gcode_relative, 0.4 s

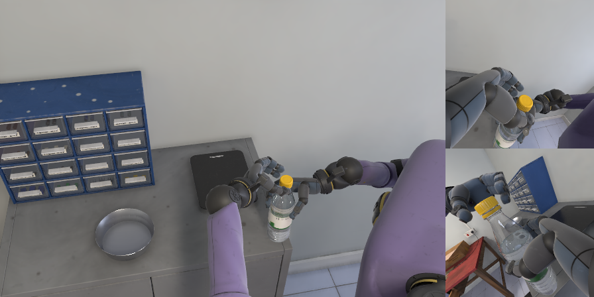R 445 62 126, 0 94 -34, 100 -1 -1, 51, tips 15 8 105, 26 74 107, 7 74 107. L 453 70 226, -61 -62 -49, -72 70 1, 47, tips 17 -9 106, 26 -72 106, 7 -72 106. Camera 179 756 997, 40 -62 -68, -83 -55 2

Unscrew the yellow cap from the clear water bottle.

T1 G91 G1 X-0.4 Y0.5 Z0.3 A0.3 B0.1 C0.0 S35.2
T2 G91 G1 X-0.3 Y-0.9 Z-0.4 A0.1 B0.0 C-0.3 S45.2
T2 M100 (thumb) 0.7 -1.9 0.0
T2 M100 (index) 0.0 1.9 0.1
T2 M100 (middle) 0.0 3.4 -0.1
